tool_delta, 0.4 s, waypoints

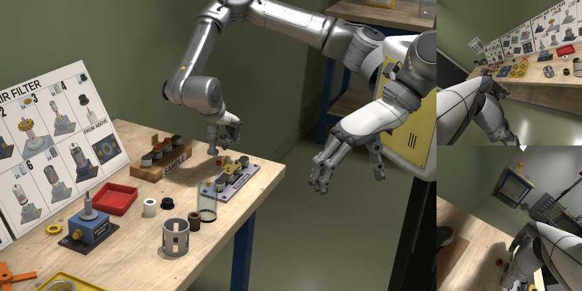R 46 703 1401, 1 100 -1, 61 0 80, 13, tips 16 29 122, 18 72 123, 7 47 79, -11 43 71. L 250 469 864, 0 100 0, 94 0 35, 104, tips 9 10 133, 25 -112 135, 6 -113 135, -11 -113 131. Base. Camera 745, 2 44 90, 100 -6 0

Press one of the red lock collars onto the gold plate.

R500502519499501494502t500499500i499502500m500500501r500501501 L500500500500500500500 B500500500
